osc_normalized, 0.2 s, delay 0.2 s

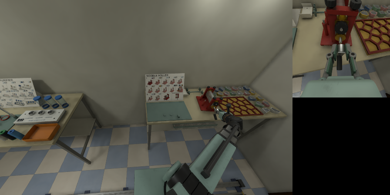R 545 -514 97, 85 -23 -48, -19 -97 12, 23. Base. Camera 37 165 791, 72 -5 -69, -6 -100 0

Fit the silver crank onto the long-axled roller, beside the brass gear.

[0.004, -0.003, 0.003, -0.003, 0.058, -0.007, 0.80, 0.000, 0.000, 0.000]
